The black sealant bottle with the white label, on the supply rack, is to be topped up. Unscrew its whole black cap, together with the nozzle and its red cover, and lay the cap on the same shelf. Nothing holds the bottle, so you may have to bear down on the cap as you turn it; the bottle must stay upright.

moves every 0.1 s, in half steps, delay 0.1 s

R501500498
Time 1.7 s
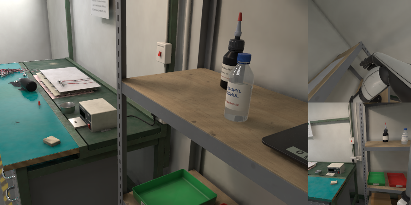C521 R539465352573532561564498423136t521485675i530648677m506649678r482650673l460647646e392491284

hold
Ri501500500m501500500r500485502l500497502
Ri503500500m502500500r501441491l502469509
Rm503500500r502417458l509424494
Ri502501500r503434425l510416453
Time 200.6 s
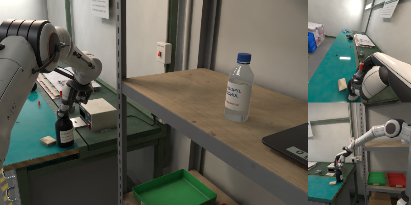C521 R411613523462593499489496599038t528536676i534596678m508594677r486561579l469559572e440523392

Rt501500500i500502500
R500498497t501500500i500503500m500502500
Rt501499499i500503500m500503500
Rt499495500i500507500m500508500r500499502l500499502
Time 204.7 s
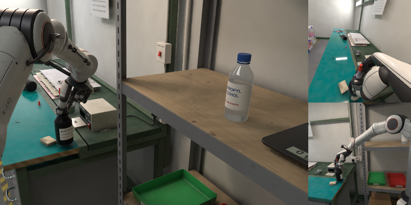C521 R410610522458591502503499600037t522535676i534594678m509594678r486560579l469559572e438517390

hold
hold
R503494497
R503498497
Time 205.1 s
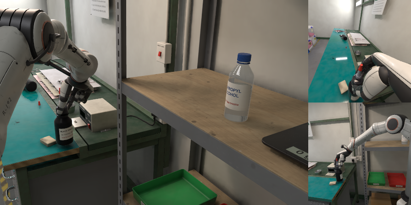C521 R410610522458591502503499600037t522535676i534594678m509594678r485561579l469559572e438517390

R503506497
R501510498
R501508498
R501502498
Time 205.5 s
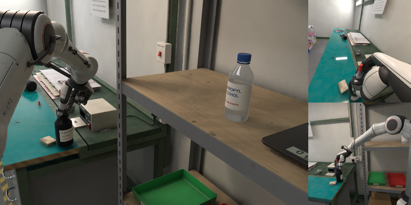C521 R410612522458591502503499600037t522535676i534594678m509594678r485561579l469559572e438519390

R503498497
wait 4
Rt502520495i498489497m500489496
Rt502515496i498492498m500492497
Rt502512498i499494499m500493498
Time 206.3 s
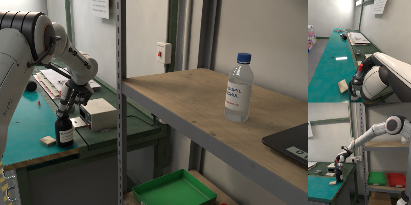C521 R410613522458591502503499600038t522535676i534594678m509594678r485561579l469559572e438519390

Rt501509498i499495499m500495498
R501494496t501508499i499496499m500496499
R501492496t501506499m500497499l500500501
R501490498i499497499r500499502l501499502
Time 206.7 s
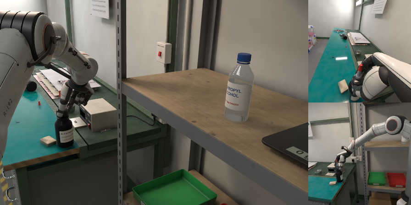C521 R410612522458591502503499600040t522533677i534594678m509594678r485561579l469559572e438518390

R501490498t500505499r500499503l501499503
R503488497m500498499r500499503l501499503
R503486497i500498500r500499503l501499503
R503488497t501504500r500499503l501499503
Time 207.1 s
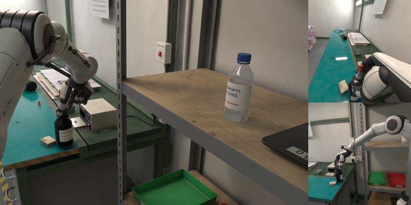C521 R410611522458591502503499600040t522533677i533594678m509595678r485560583l469558575e438518390

R503492497r500499503
Rl501500502
R503494497t501504499m500498500r500500502
Rt499504499i500498500m500497500l501500501
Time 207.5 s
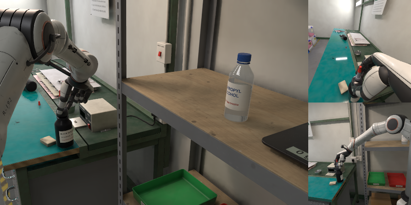C521 R410610522458591502503499600038t522534677i533593678m509594677r486559586l469557578e438517390

hold
R500500497t499502500m500498500
Rt500501500i500501500m500500499
Rt501500500m500501500l500500499
Rt501499500i500503500m500502500
